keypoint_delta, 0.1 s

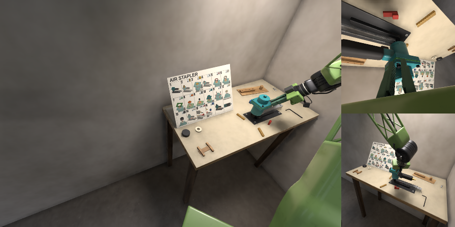R 575 556 638, -53 81 25, -43 0 -90, 15. Base. Head 23 45. Camera 692, 0 71 71, 100 0 0

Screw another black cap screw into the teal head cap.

R499498500506502508498502492 B500500500
